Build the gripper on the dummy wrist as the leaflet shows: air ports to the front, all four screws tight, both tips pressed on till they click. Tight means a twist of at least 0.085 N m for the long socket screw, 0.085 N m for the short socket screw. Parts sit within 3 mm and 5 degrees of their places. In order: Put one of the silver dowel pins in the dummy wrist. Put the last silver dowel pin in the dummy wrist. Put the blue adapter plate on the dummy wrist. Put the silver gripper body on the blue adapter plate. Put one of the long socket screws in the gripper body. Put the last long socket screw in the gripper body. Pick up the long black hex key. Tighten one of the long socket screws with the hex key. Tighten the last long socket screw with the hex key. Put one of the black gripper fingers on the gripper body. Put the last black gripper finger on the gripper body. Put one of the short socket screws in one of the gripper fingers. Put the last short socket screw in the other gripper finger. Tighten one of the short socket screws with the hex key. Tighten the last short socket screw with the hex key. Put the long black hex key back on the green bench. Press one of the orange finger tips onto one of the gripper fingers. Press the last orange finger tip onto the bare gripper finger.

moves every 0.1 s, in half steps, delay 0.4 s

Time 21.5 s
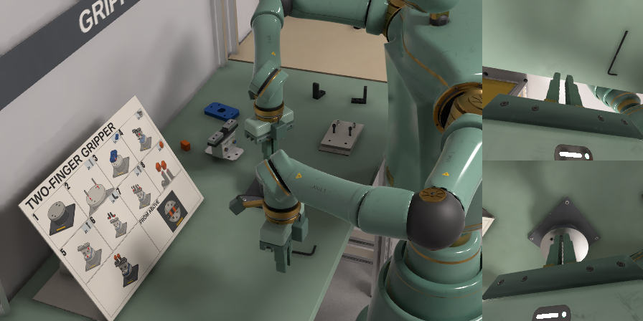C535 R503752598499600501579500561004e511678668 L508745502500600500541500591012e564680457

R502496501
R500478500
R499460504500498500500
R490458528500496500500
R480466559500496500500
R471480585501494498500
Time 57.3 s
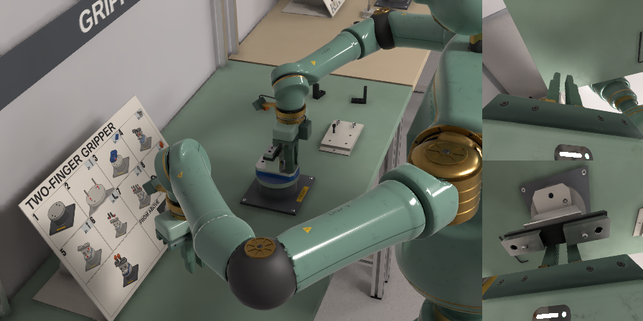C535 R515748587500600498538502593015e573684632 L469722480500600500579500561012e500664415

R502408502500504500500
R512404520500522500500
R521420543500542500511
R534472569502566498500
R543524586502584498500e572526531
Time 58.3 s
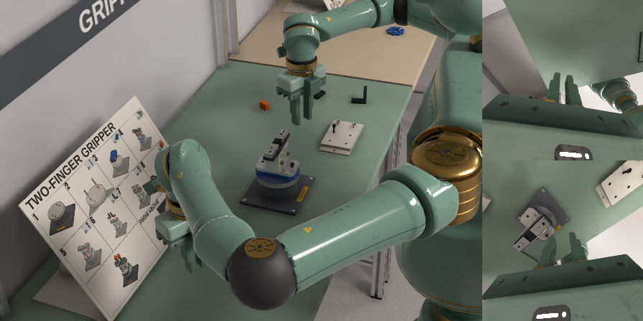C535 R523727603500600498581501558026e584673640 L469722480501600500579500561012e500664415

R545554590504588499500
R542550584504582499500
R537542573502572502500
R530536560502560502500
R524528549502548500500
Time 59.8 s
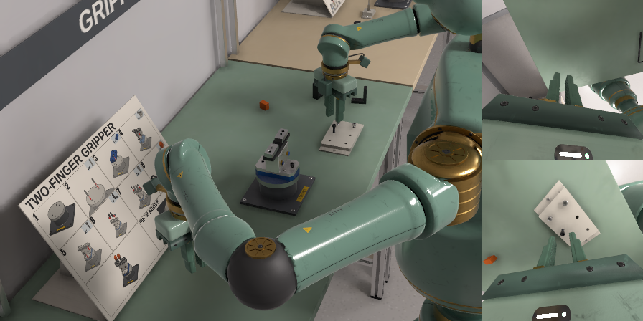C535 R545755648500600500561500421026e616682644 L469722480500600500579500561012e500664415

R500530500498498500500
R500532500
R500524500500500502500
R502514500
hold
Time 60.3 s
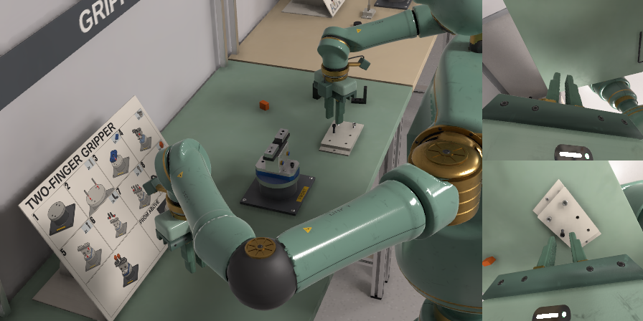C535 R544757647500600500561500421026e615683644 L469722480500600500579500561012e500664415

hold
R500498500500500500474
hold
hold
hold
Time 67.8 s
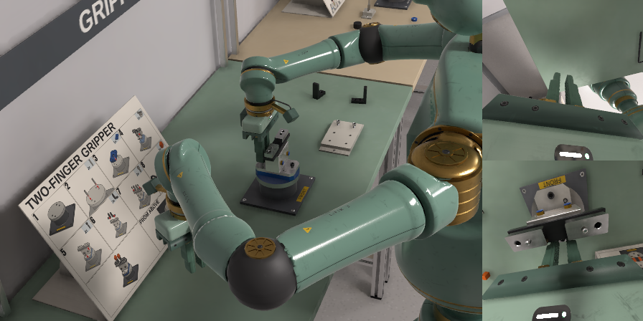C535 R498745593500600498463498407015e565689624 L469722480500600500579500561012e500664415

R501460457500430500500
R502502451500414500500
R502520449500410502500
R503524447498410502500e483504483
R503524447498410500500e480508479
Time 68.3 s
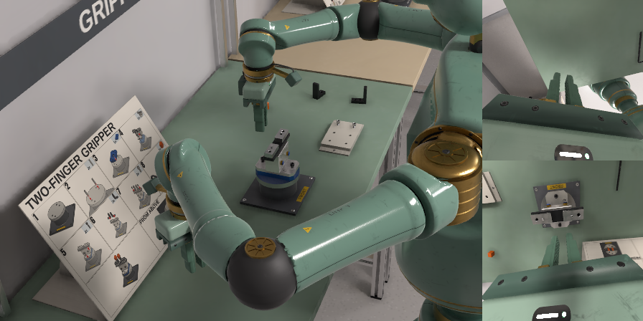C535 R498722590499600498480498402024e562674627 L469722480500600500579500561012e500664415

R503526447500410500500
R501526447500410502500
R502524449500410502500
R504524449500410500500
R503524447500410500500
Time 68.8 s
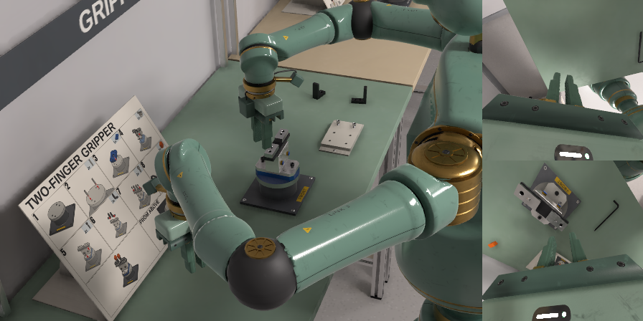C535 R499726576500600498560499420026e557673622 L469722480500600500579500561012e500664415

R501526447500410502500
R502526449500410502500e481506469
R504524449500410500500
R504526449500410500500
R501528447500410500500
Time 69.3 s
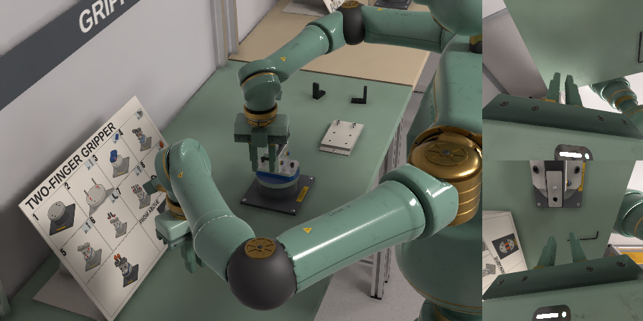C535 R499733562500600499600500494026e550672614 L469722480500600500579500561012e500664415

R502538451500414500500
R503558459500428500500
R503572469500446500500
R501570484500470500500
R501558494500488500500
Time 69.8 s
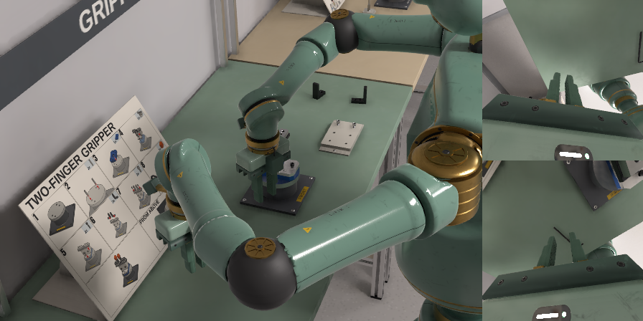C535 R500741547500600500569500572026e544672604 L469722480500600500579500561012e500664415

R502540498e505532491
R502526500
hold
hold
hold
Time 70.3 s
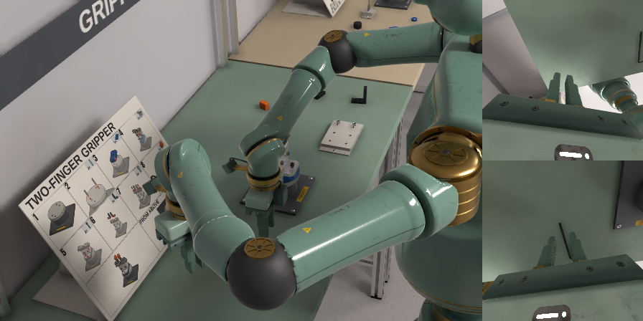C535 R500758540500600500533500594026e542680595 L469722480500600500579500561012e500664415

hold
hold
R504512499500498500500
R506524497500494500500
R506528497
R504524499
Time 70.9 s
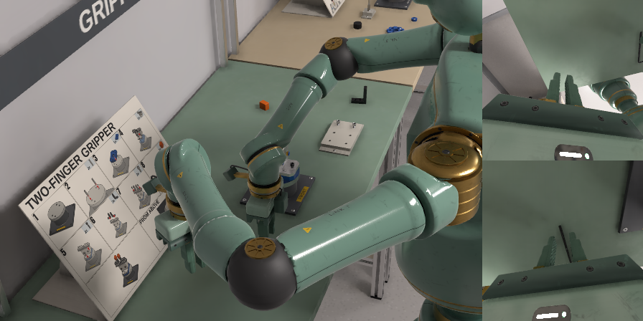C535 R500762540500600500533500594026e542683595 L469722480500600500579500561012e500664415

R502520500498498500500
R500514500
hold
hold
hold
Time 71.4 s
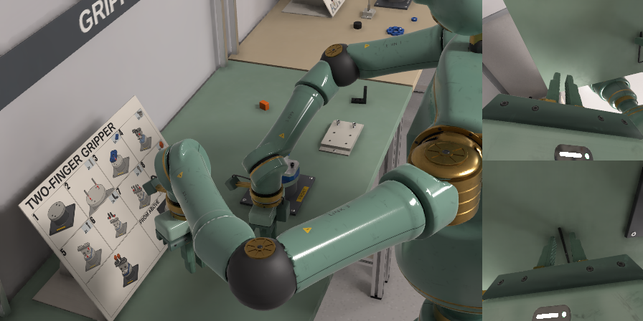C535 R501768540500600500530500595026e543686593 L469722480500600500579500561012e500664415

R502500498500500502474
hold
hold
hold
hold
hold
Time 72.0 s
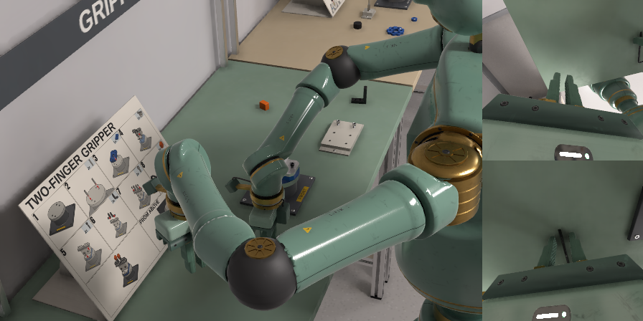C535 R501769539499600499530501596012e543687593 L469722480500600500579500561012e500664415

R500480500500502500500
R500456502498508500500
R499440504486530502500
R499434506474552504500
R498430511466568504500e541510574
R496430511462578500500 L503498504502500500532
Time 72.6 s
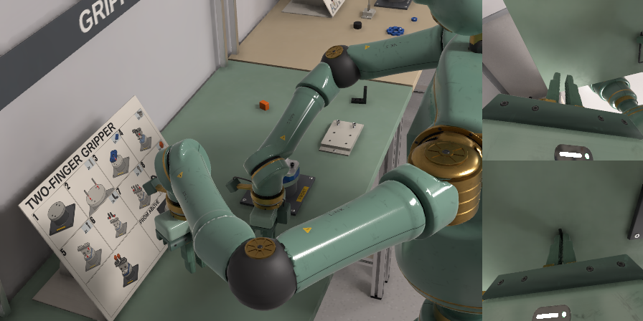C535 R501768539499600499530501595004e543686594 L469722480501600500579500561012e500664415

R496430511457580495500 L510490521508494497500
R496430511454578491500 L519480541517486493500
R496430513451576486500 L529470564528480487500
R496430511450572482500 L536460583535474480500
R495434509452564480500 L543452600540470475500
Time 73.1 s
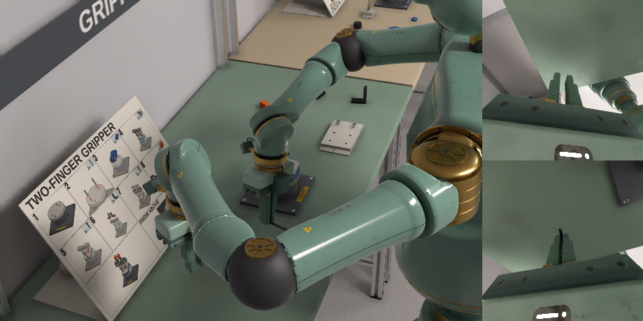C535 R500749542491597478572522566004e551685610 L469722481501600501579499561017e500664415

R497440509456556477500 L549446611546468470500
R497450509462544478500 L552444615547468466500
R499460506468534481500 L549446611545470464500
R499472504477524486500 L543460600537476467500
R500482502484516490500 L537480587528482475500
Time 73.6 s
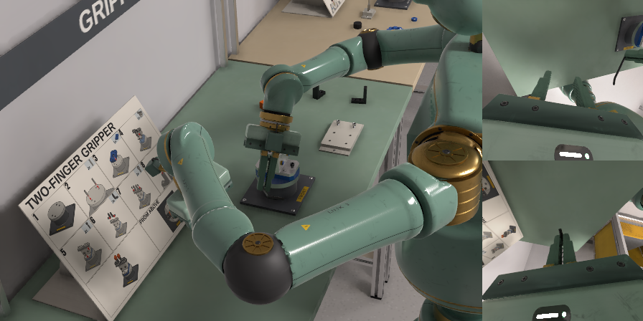C535 R498730545478583448597522494004e565692622 L477713499512595528563471572044e498664417

R500490500 L530508570516490485500
L523530553507496495500
R500500500500500500500 L519540541
L516540536502500500500
L513532528
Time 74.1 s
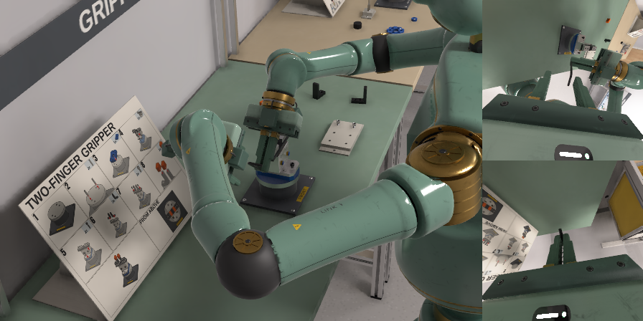C535 R498720547473571435592501462004e571696625 L490702527527573562531432567044e495668424

R502498500 L509522519
L506510509
hold
hold
hold
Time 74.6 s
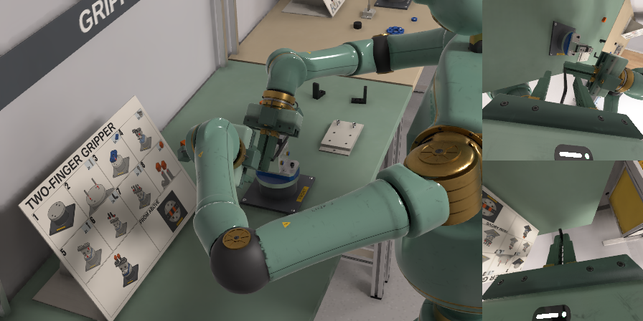C535 R498720547472571435592500461004e571697625 L495711539528571565527429565044e493674432

hold
L504506512
L508512521e493500519
L510514523
L507512517
L506506509
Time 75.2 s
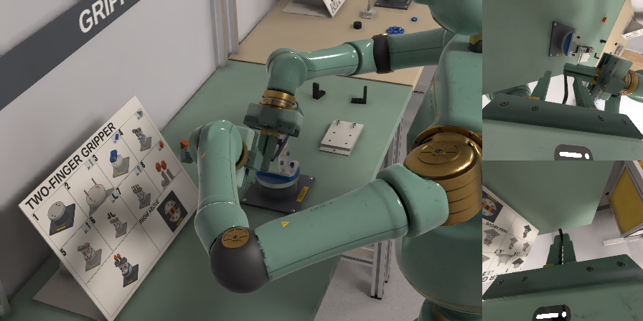C535 R498720547472571435592500461004e571697625 L495713540528571565528429565044e492675433

hold
hold
L500498500500500500460
L500498500500500500460
L500498500500500500460
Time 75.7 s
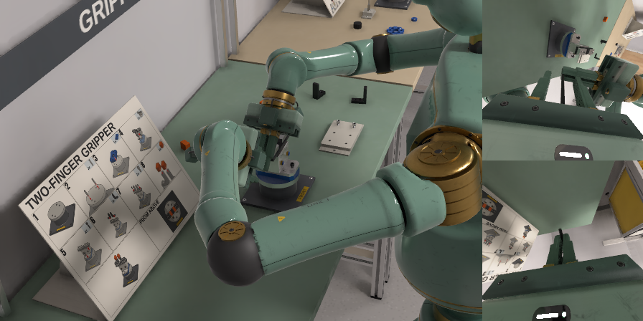C535 R498720547472571435592500461004e571697625 L497716545528571565527429565044e491676437

L502500500500500500489
hold
hold
hold
hold
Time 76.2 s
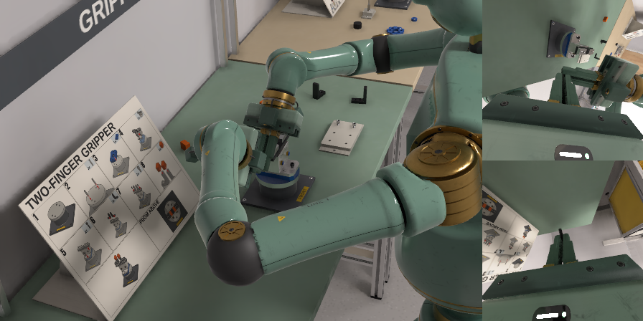C535 R498720547472571435592500461004e571697625 L497716545528571565527429565005e491676437

R500500500500500500522
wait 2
L500498498
R505490505
R509478519
R516466536502500500500
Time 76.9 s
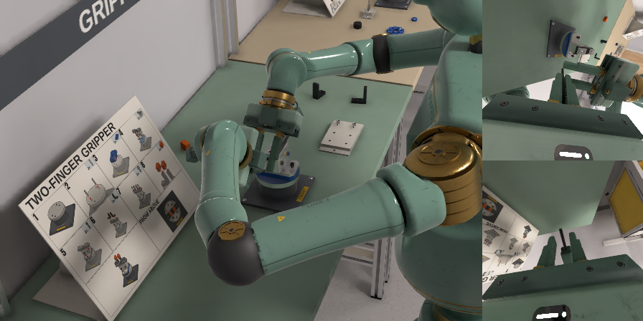C535 R498720547473571435592500461026e571697625 L497716545528571565527429565005e491676437

R523460555506500497500
R533470578519500491500e526456536 L506502501494500503500
R543492600538500484500 L512504500481500507500
R549506613549500480500 L520506499466500514500
R552510617551500477500 L526510498455500520500
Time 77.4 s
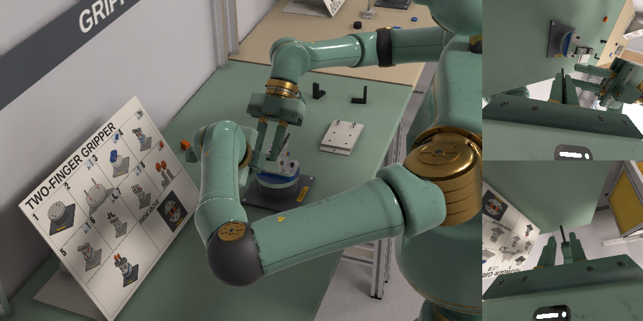C535 R500715552473572436592500461026e573694628 L497716545528571565527429565005e491676437

R549510611549500478500 L528510497447500521500
R543508602545500480500 L530510495443500522500
R539506587540500483500 L525506494449500523500
R532504570532500485500 L521504494457500519500
R523502553524500488500 L517502495468500514500
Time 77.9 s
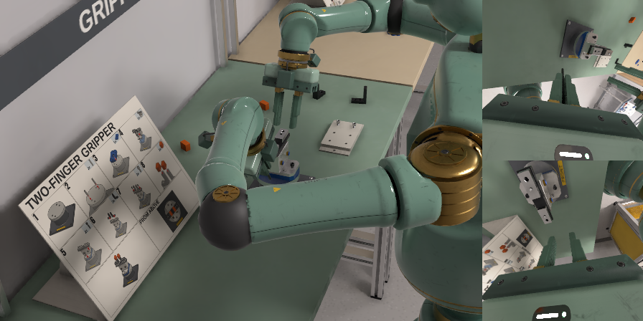C535 R512714581486593467592500461026e580678637 L502718544518588543534453581005e488667446

R516502538519500493500 L512500496477500510500
R510500521512500496500 L508498499487500506500
R505498507506500497500 L504498499
hold
R500500500
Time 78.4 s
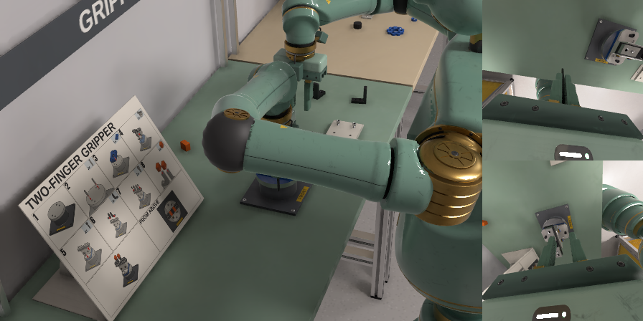C535 R521716600498600496592500461026e584667641 L507720543502600504539495592005e490650470

hold
hold
hold
R500500498
hold
hold
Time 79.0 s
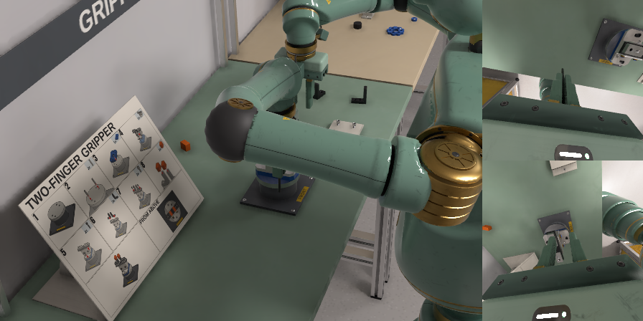C535 R522716602500600500592500461026e584665641 L508720543499600501539500592005e491648474

R502500500
hold
B500499500
B502493500
B505481501
B509468501
B512457502
B514450502
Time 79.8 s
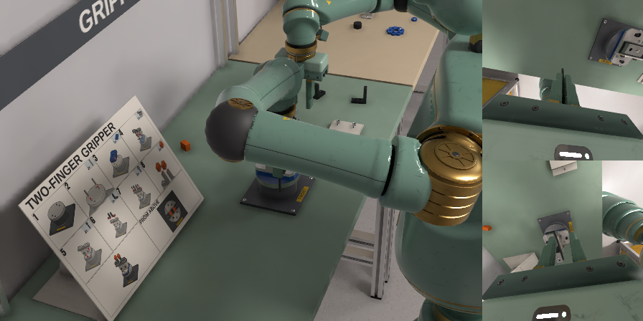C535 R522716602500600500592500461026e584665641 L508720543500600501539500592005e491648474

B514447502
B514446502
B514450502
B512458502
B508469501
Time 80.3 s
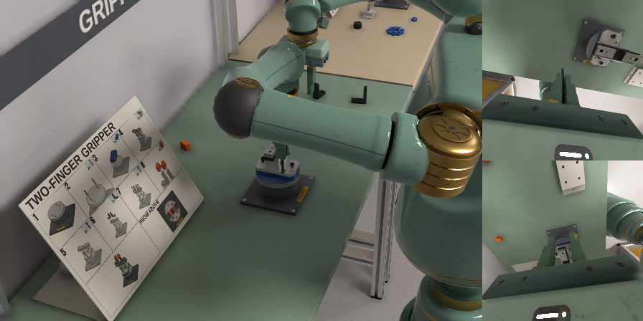C535 R524717621500600500592500461026e586665660 L510720562500600501538500592005e494648493

L501500492500500500500 B505482500
L503498491
hold
hold
hold
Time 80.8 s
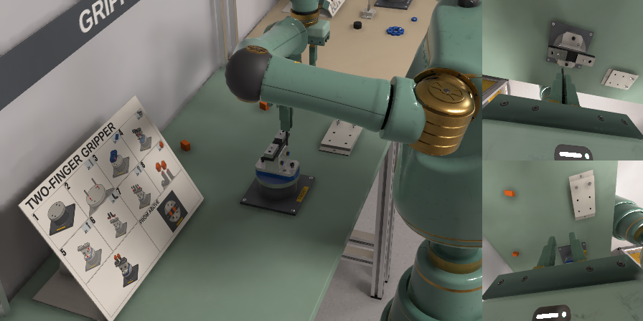C535 R526717647500600499593500462026e588665685 L513720587500600500538500593005e497648517

hold
hold
hold
hold
hold
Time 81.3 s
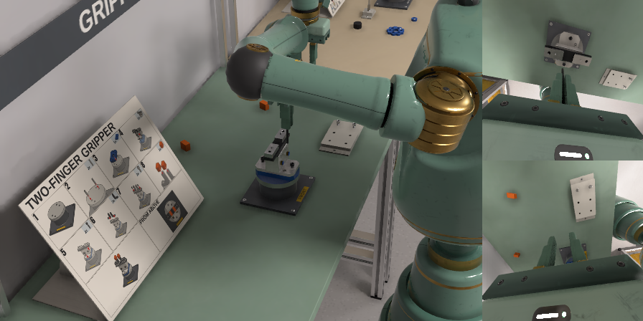C535 R527716647500600500593500462026e589665687 L514720588500600500538500593005e497648519

L502500500500516500500
L502502500500532500500
L500502500500548500500
L500502498500564500500
L502504498498576500500
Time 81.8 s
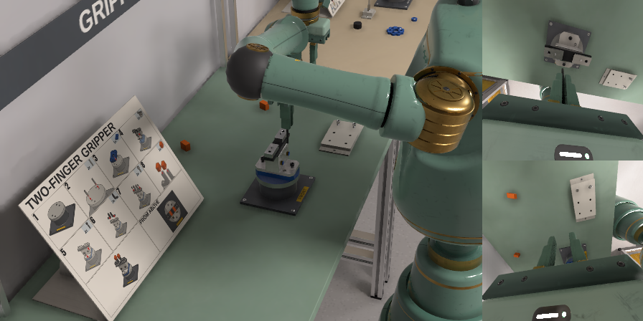C535 R527716647500600500593500462026e589665686 L514720588500600500538500593005e497648519

L502504498498584500500
L502504500500588500500
L500504500500588500500
L500504500500588502500e498538498
L502504500500588502500
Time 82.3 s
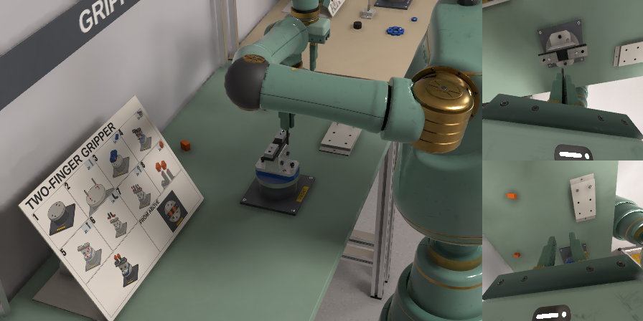C535 R527716647500600500593500462026e589665686 L514721587500600500578500562005e496653518

L502506498498588500500
L500504498498588500500
L502504500500588500500
L502504500500588500500e502536498
L500504498500588500500
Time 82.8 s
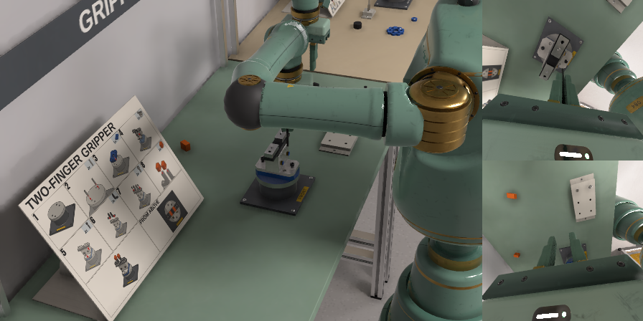C535 R527717647500600500593500462026e589665686 L514722588500600501599500483005e495662517

L500506500500588502500
L502506500500588502500
L502504500498588500500e507536503
L502504500498588500500
L502504500500588500500
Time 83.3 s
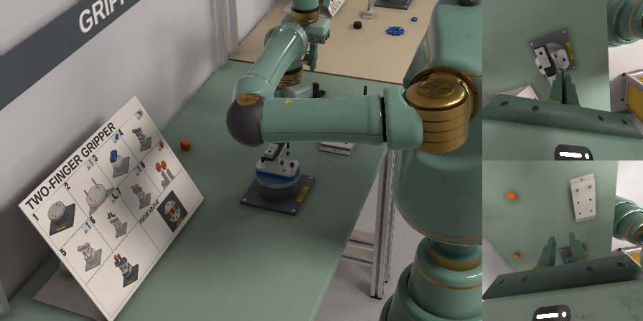C535 R527717647500600500593500462026e589665686 L514723587500600500552500415005e496671517

L502504498500588500500
L502504498500588500500
L502504500500588500500e513538504
L500504500500586500500
L500504500500580500500
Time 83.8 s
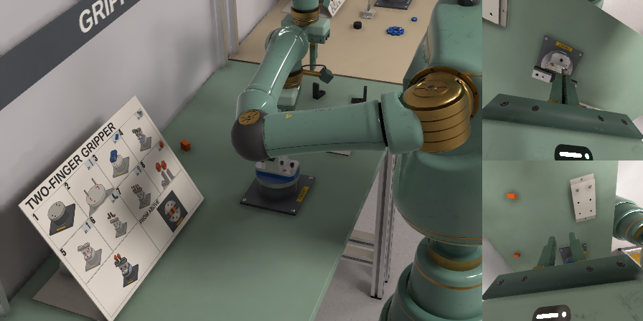C535 R527716647500600500593500462026e589665686 L514725587500600500471500404005e498680518

L502504500500570500500
L502502500500558500500
L502502498500548500500
L500502498500532500500e509520503
L500502500500520500500
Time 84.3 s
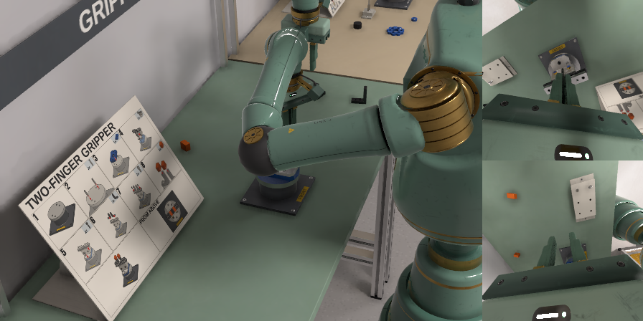C535 R527716647500600500593500462026e589665686 L514726587500600500411500455005e500689518

L500500500500510502500
hold
L502498500500500500500
hold
L502500500500502500500
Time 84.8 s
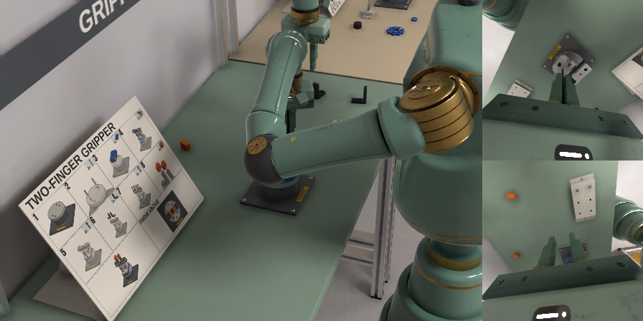C535 R527717647500600500593500462026e588665686 L514727587501600500400501493005e502694519

hold
L500498498500500500500
L500498498
hold
hold
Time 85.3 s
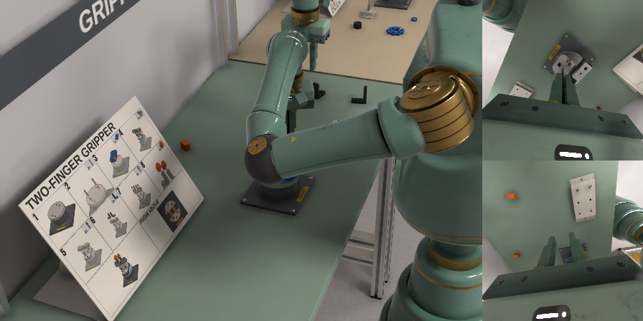C535 R527716647500600500593500462026e589665686 L514727587500600500400500496005e502694519

L509502505500452500500
L513502508500404500500
L509502507502388500500e488468500
L504504501502388500500e489474496
L502504498500388500500
L500504500500388500500
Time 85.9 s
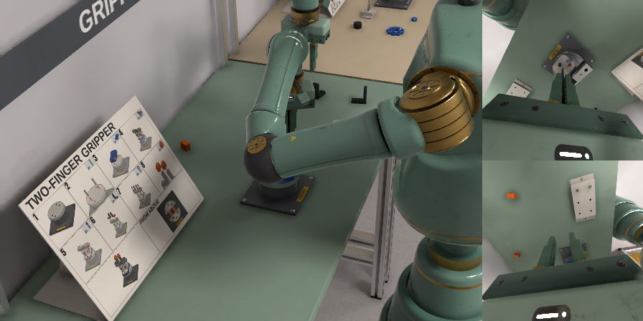C535 R527716647500600500593500462026e589665686 L515727588500600500402500481005e502692519

L500504500500388500500e493474497
L502504500502388498500
L502504500502388500500
L500504500500388500500
L500504500500388500500
